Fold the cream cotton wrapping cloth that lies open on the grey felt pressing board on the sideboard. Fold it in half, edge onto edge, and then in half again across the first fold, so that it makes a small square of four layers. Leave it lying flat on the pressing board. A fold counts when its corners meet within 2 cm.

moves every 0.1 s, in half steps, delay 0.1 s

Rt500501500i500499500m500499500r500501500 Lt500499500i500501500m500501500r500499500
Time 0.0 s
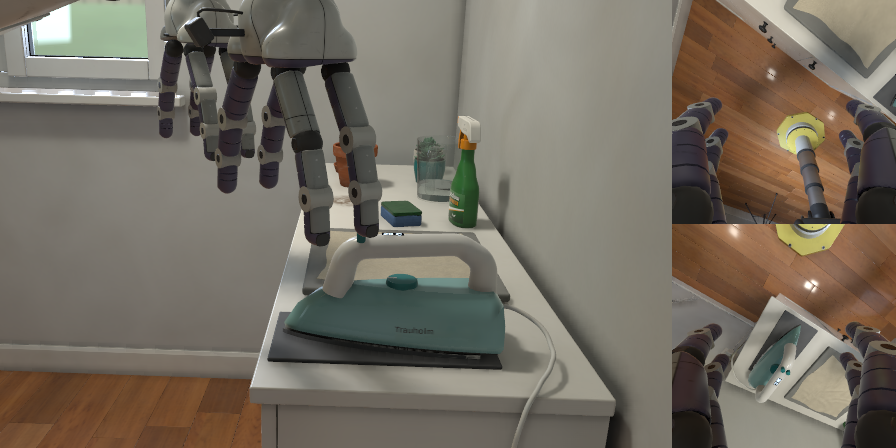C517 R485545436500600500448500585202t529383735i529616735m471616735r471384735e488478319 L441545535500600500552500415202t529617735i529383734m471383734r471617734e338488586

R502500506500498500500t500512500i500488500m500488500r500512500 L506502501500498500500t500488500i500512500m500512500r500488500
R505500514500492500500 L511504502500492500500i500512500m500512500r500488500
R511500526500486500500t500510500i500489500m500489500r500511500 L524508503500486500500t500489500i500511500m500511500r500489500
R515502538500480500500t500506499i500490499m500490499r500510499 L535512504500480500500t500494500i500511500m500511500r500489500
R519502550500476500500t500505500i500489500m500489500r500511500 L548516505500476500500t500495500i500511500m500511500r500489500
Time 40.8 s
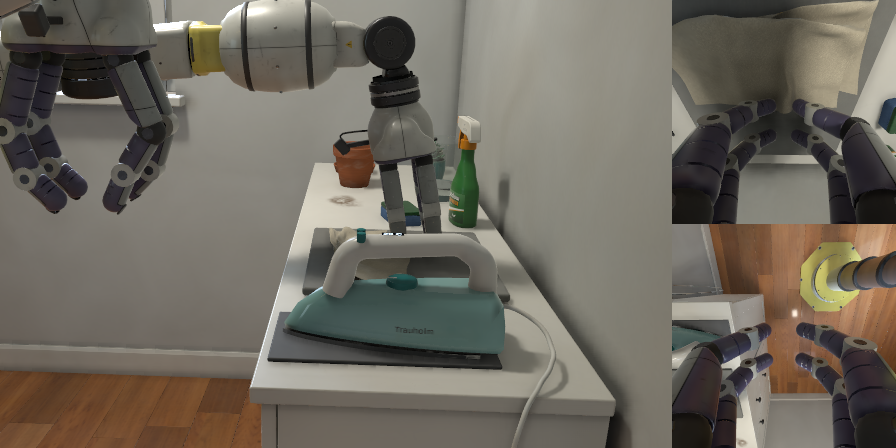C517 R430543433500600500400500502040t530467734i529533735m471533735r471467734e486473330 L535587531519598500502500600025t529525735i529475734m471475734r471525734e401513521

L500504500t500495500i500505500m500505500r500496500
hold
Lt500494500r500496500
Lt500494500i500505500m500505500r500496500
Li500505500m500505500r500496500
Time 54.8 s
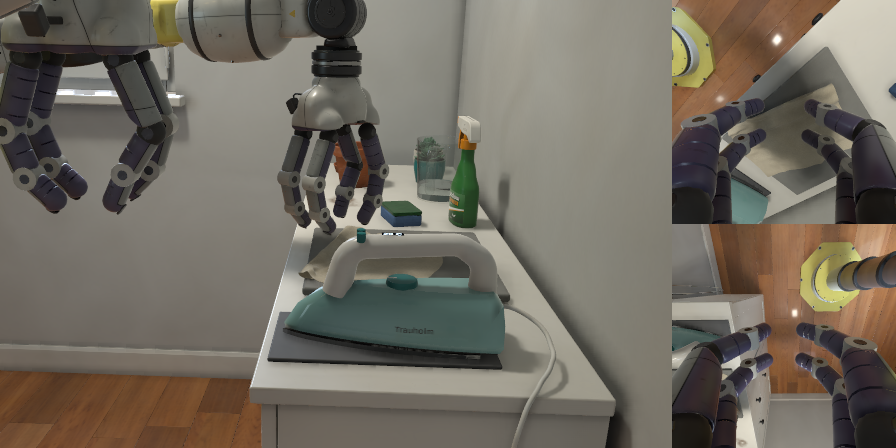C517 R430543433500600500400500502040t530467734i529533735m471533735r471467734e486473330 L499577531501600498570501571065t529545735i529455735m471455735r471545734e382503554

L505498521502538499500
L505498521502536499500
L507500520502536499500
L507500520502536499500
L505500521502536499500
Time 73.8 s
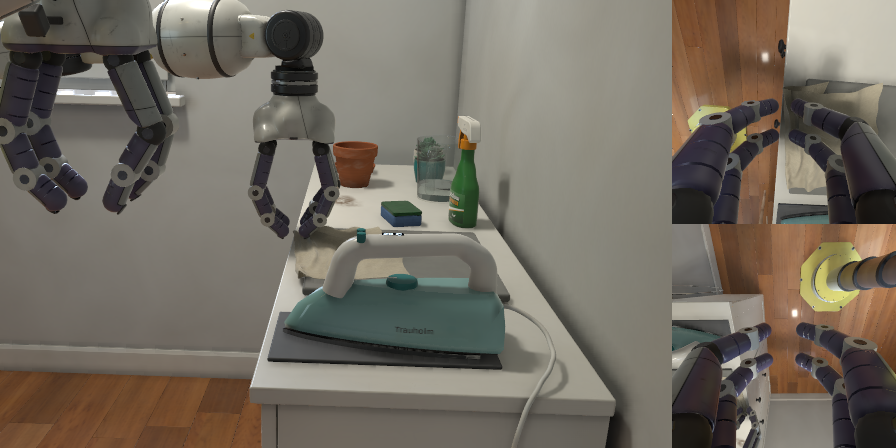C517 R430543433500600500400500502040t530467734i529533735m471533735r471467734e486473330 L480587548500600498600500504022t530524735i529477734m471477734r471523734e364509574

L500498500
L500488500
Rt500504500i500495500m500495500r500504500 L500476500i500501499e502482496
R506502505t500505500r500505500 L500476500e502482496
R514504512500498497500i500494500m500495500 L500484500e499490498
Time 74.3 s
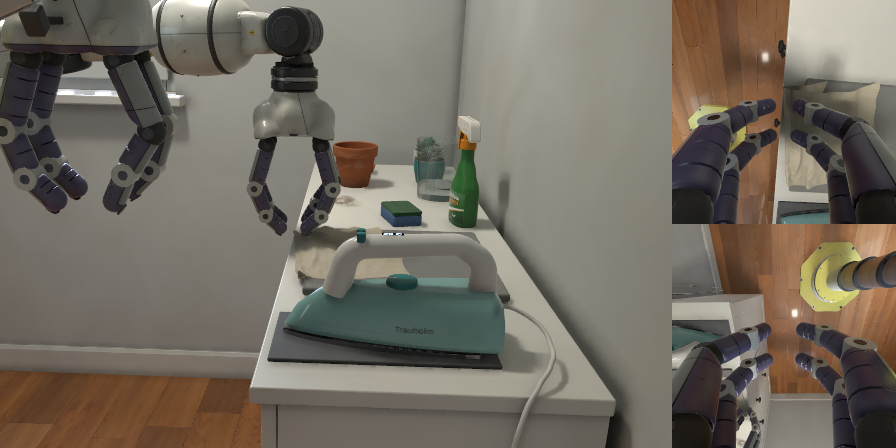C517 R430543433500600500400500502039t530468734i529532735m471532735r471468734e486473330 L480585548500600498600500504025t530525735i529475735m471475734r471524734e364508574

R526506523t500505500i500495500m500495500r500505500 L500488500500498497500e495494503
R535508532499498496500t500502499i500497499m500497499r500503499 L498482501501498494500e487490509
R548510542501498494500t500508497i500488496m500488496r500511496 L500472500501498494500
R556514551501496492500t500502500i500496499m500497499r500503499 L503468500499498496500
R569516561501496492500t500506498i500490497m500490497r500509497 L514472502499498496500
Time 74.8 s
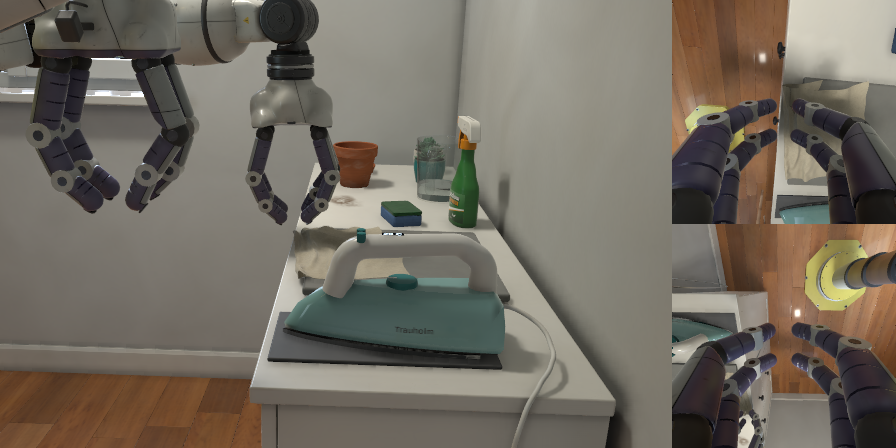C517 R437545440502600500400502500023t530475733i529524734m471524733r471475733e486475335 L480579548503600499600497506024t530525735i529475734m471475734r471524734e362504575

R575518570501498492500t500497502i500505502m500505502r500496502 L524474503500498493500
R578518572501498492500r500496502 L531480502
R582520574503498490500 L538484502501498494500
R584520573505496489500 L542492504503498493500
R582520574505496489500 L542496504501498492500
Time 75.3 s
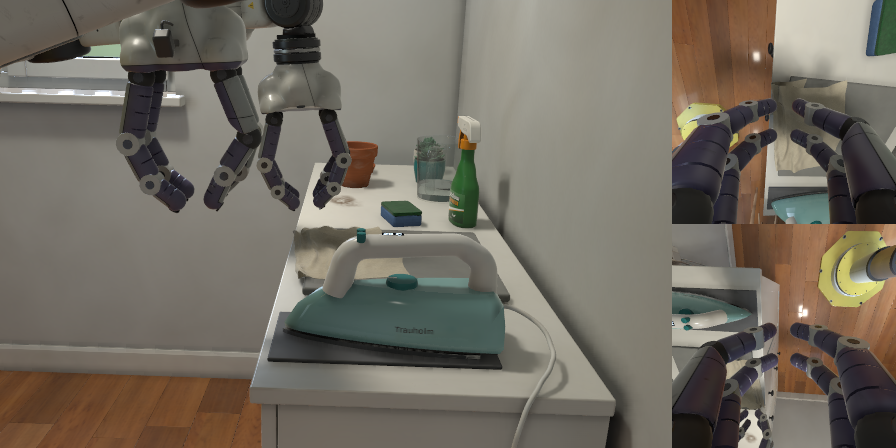C517 R457549458506600499400506497022t530476734i529523734m471524734r471476734e486479347 L486573549508600499599493507024t530525735i529475734m471475734r471524734e365502572

R581518572505498489500 L542498504501498492500
R582520574505498487500e490506544 L542500504501498492500
R584520573505498487500e488506545 L544502503501498492500
R582520574506496488500e488510548 L542502504503498490500
R582522574506496488500 L542504504503498490500
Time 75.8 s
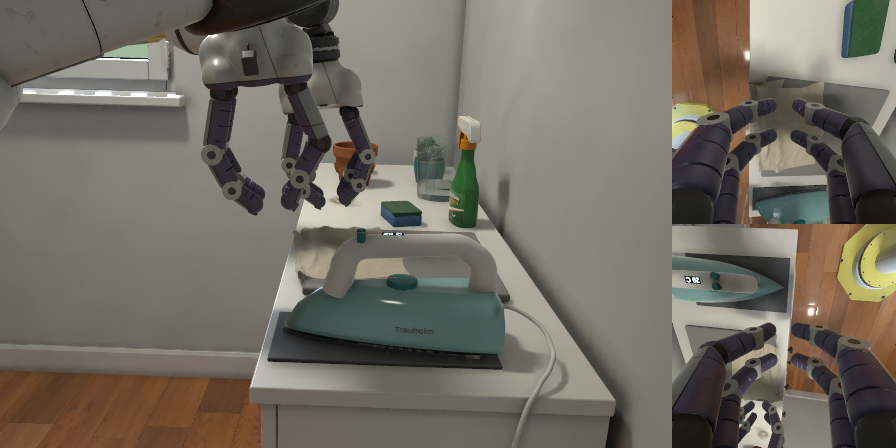C517 R479554477511599499401511494023t530475734i529524734m471525734r471475734e483483362 L498572550513599499599488509024t530525735i529475734m471475734r471524734e371503566

R583526571505496487500 L542506504503498490500
R584526573505498487500 L542506504501498492500
R583528571505498487500 L542506504501498492500
R582534567505496487500 L542506504503498490500
R580538563505496487500 L541508502503498490500
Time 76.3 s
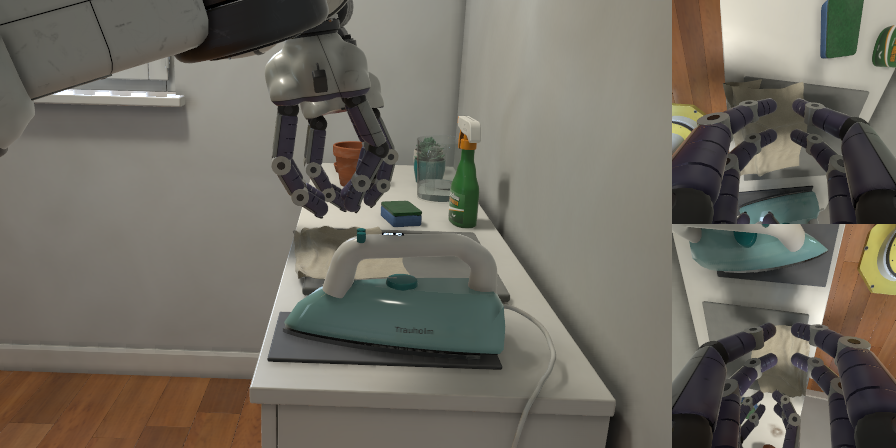C517 R500561496516599500402516492023t530475734i529524734m471525734r471475734e478489379 L509573551518598499598482511024t530525735i529475734m471475734r471524734e377505560

R574542555505498487500 L538512502503498490500
R567546548505498487500 L533514501503498490500
R558548540505496487500 L527516500503498490500
R548544529505496487500 L521518502501498492500
R538536522505496487500 L514516500501498494500
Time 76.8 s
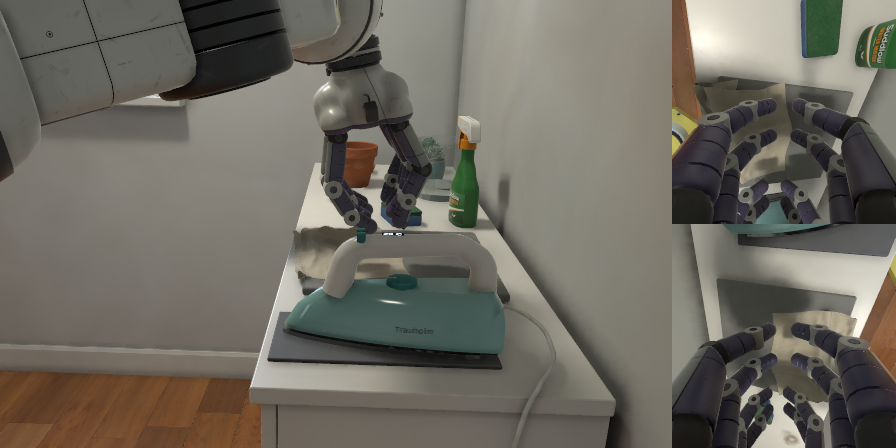C517 R518572509521598501403521489023t530475734i529524734m471525734r471475734e471498395 L518576551524597501596476512024t530525735i529475734m471475734r471524734e381507556

R529530516 L512512499501498494500
R521522512 L509508499
R515514507503500493500 L506508501
R508518504 L503516500500500497500
R501530502 L500526500
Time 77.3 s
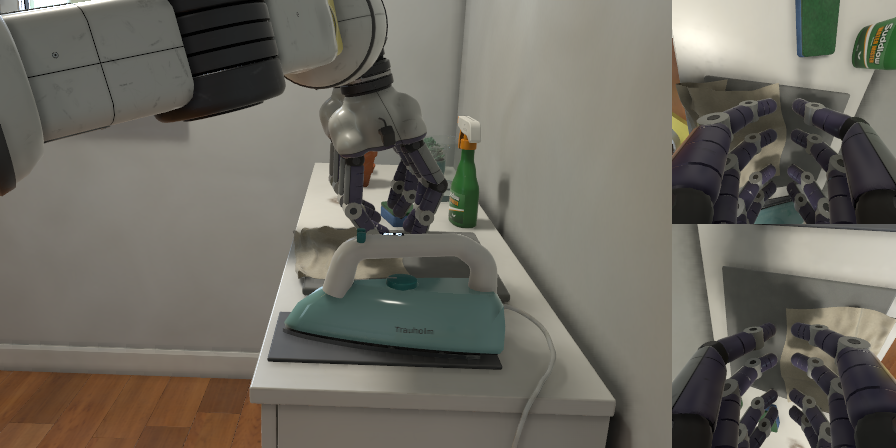C517 R526579513526596503404526487023t530475734i529524734m471525734r471475734e470503398 L521580551527596502596473513024t530525735i529475734m471475734r471524734e382509556

R500532500 L500532500
R500528500 L500528500
R500518500 L500518500
R500512500 L500512500
R502508499 L500510500
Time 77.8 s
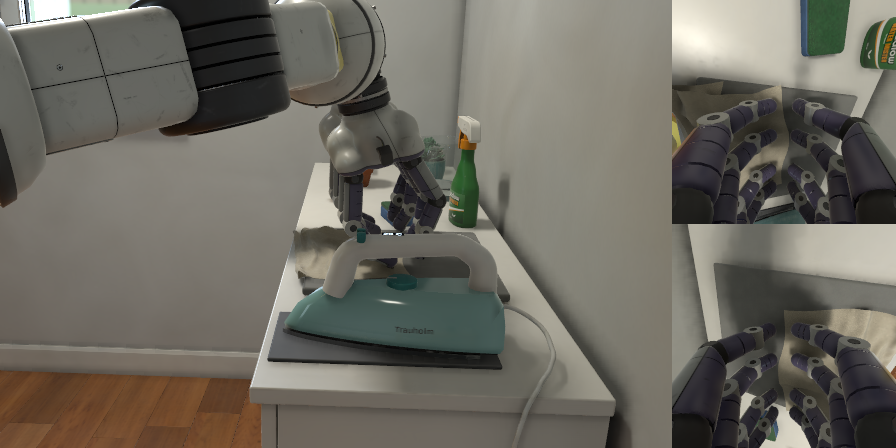C517 R526586514528596503405528488023t530475734i529524734m471525734r471475734e471506397 L522586551528596502595472513024t530525735i529475734m471475734r471524734e381512557

R502506499 L500506500
R500504500 L498502501
hold
hold
Rm500500501
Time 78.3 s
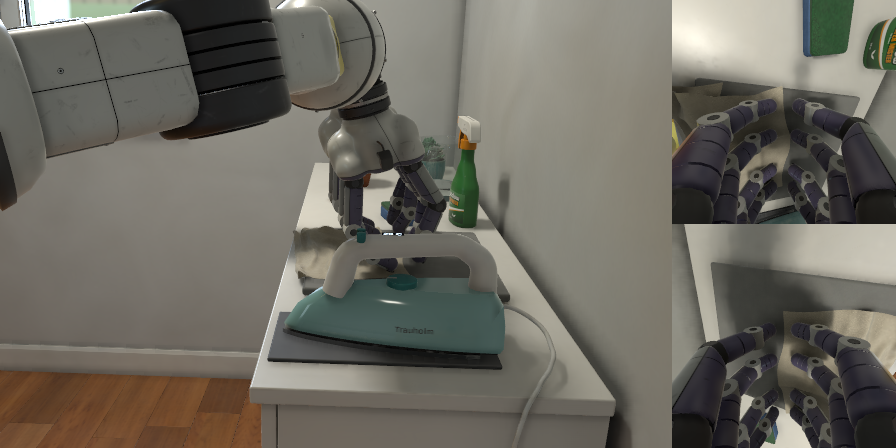C517 R526587514528596504405528488023t530475734i529524734m471525734r471475734e471507397 L521587551528596502595472513024t530525735i529475734m471475734r471524734e381513558

Ri500501501 L502500499
R503502500 L506500498
R508502497m500501501 L510500497
R515502494500502497500 L518500497500502497500
R523502491501504494500i500501500 L525500494501504494500
R527502490500504493500 L531500492503504493500
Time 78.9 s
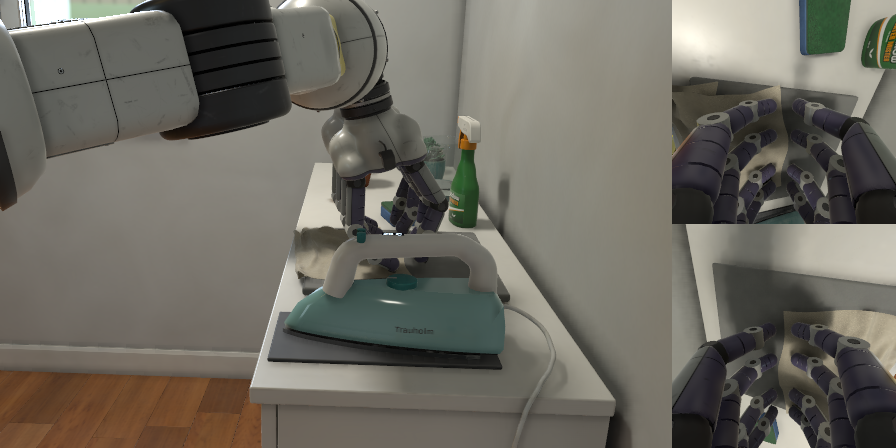C517 R528587513528596504405528488024t530475734i529524735m471524735r471475734e472507397 L524587551528596502595472512024t530525735i529476734m471475734r471524734e382513556

R532502489500504493500i500501500 L536500489501504492500
R532502489501504492500 L536500492501504492500
R533502488501506492500m500501500 L536500492501504492500
R532502489501506492500 L537500490501506492500
R532502489500506493500 L539500492501504492500
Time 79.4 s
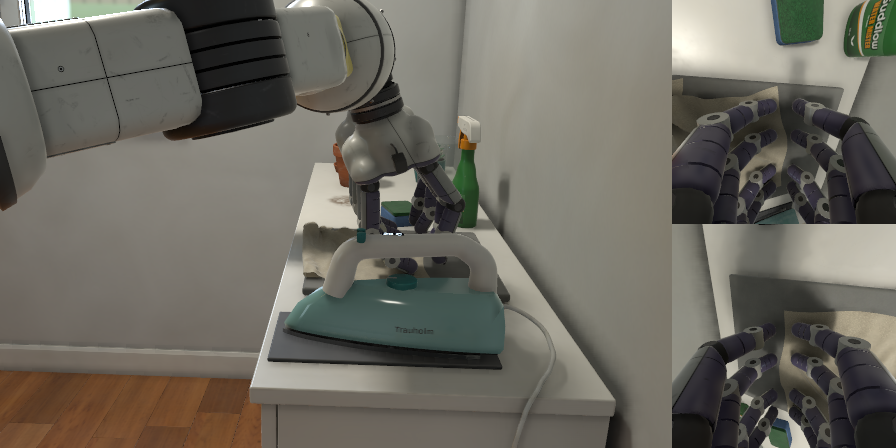C517 R535587511533594503406534492024t530475734i529525735m471524735r471475734e473507396 L533587549533594501594467508024t530525735i529476734m471475734r471524734e387515550

R532500489500504493500 L540500491501504492500
R532500489501504492500 L540500491501504492500
R532500489501504492500 L537500490501504492500
R530500491501504492500 L537498490503504490500
R533500491500506493500 L539498492503504490500
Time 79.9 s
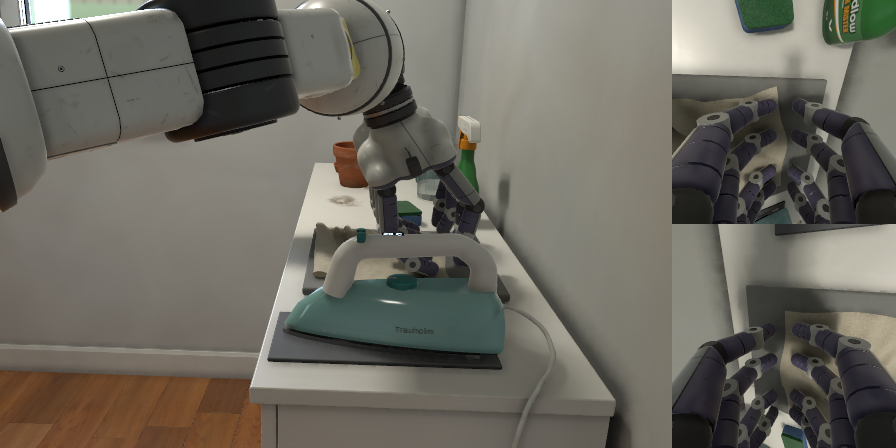C517 R544587508539592502408539496024t530475734i529525735m471525735r471475734e473507395 L543587546538592499592462504024t530525735i529476734m471475734r471524734e393517541

R532500489499506491500 L537500490501504492500
R529500492500504493500 L536500492501504492500
R526500491501504492500i500499500 L536500492501504492500
R526500491500504493500 L533500494503502493500
R520500493500502493500 L528500495503502493500
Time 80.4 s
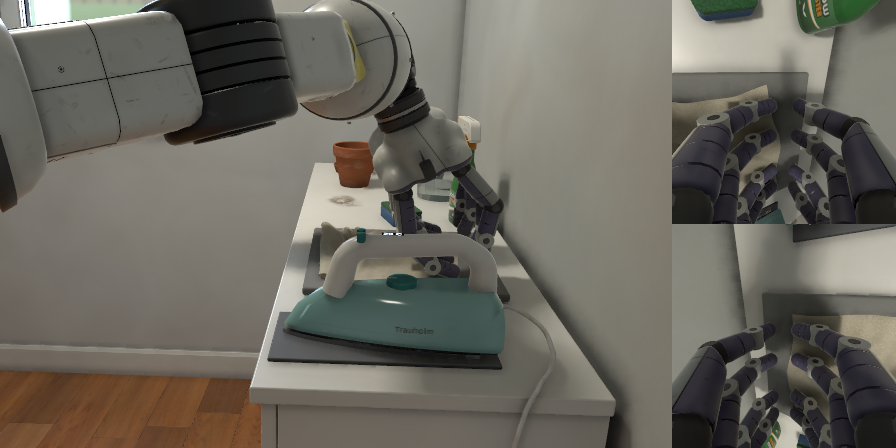C517 R552586505544590500410544501024t530475734i529525735m471525735r471475734e473507395 L552587544544590497590456499024t530525735i529476734m471475734r471524734e399519530

R512500496 L520498498
R508500497500502497500 L513498501
Ri500501500m500499500
R503502500m500499500 L504500499
hold
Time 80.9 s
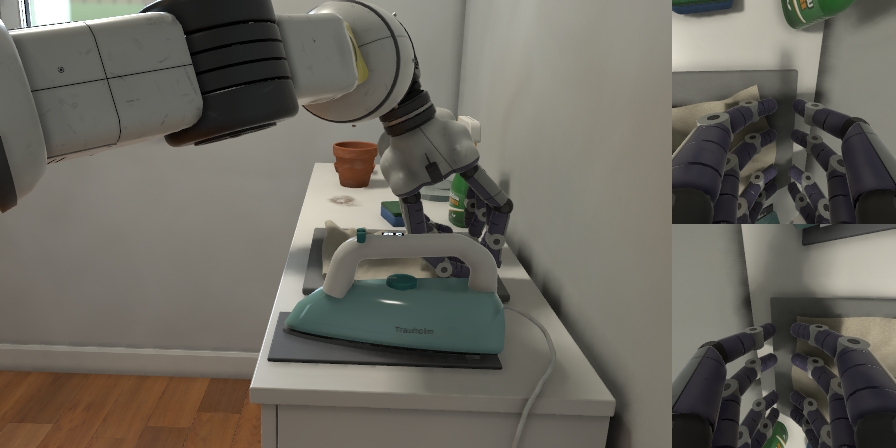C517 R555586504546589499411546502023t530475734i529524734m471525735r471475734e473508396 L556586543546589497589454498024t530525735i529476734m471475734r471524734e402519520

hold
Rm500501500
hold
hold
L501500502
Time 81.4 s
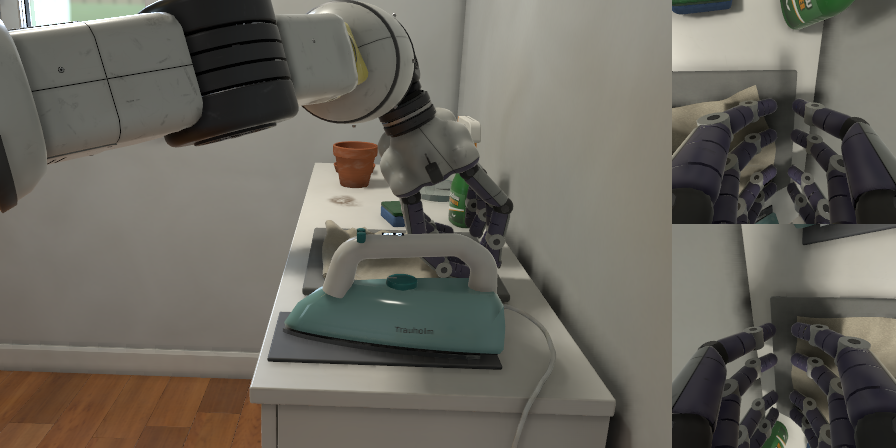C517 R555586504547588499412547502024t530475734i529525734m471524734r471475734e473508396 L557586543547588497588453498024t530525735i529476734m471475734r471524734e403519520

hold
hold
hold
R500494500 L500492500
R497484500 L498484501
R484468502 L486468500
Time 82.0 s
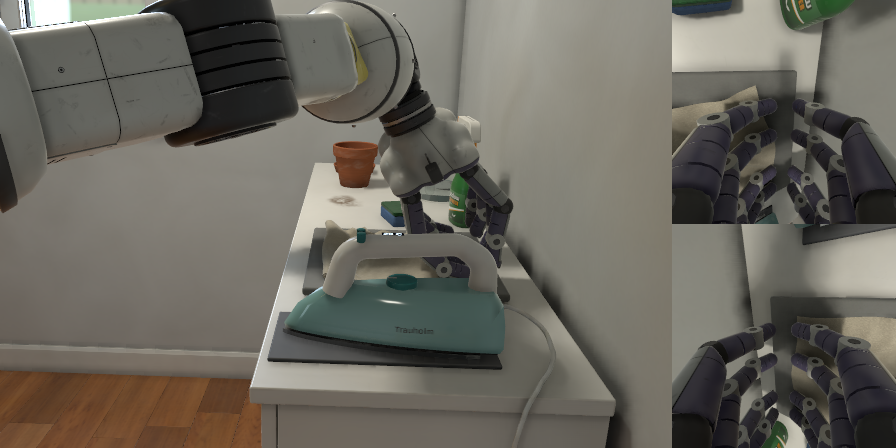C517 R555586504547588499412547502024t530475734i529525734m471525734r471475734e473508396 L557586543547588497588453498024t530525735i529476734m471475734r471524734e403519519

R470458502500500503500 L470460502500500503500
R454466504 L450466506
R442482502499500506500 L441480503498502504500
R436492504499500506500 L432490505
R424492503500500507500 L422492504495504506500
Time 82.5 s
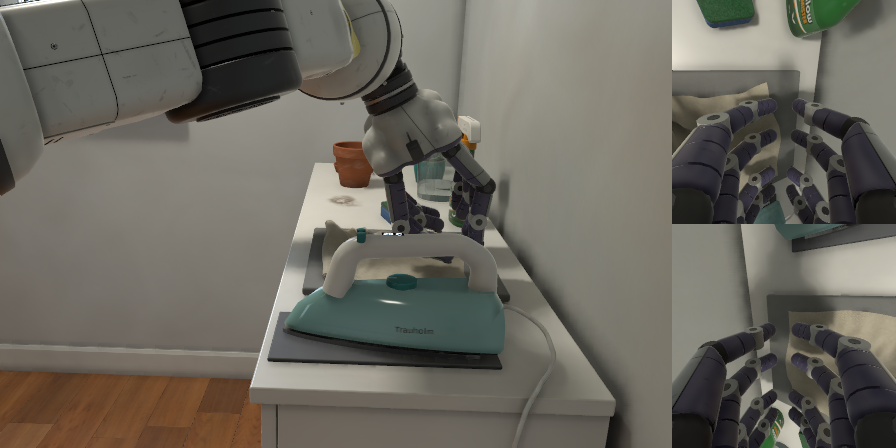C517 R546579505546589499411546502024t530475734i529525734m471525734r471475734e474501392 L548578544546589500589454498024t530525735i529476734m471475734r471524734e392514541

R408494502499502508500 L406492506494504509500
R396494506499500508500 L395494509
R397498507497500510500e492480503 L395496509494502509500e428484578
R402508504498502511500 L401506507495502511500
R412514504497502512500 L412512504497504512500
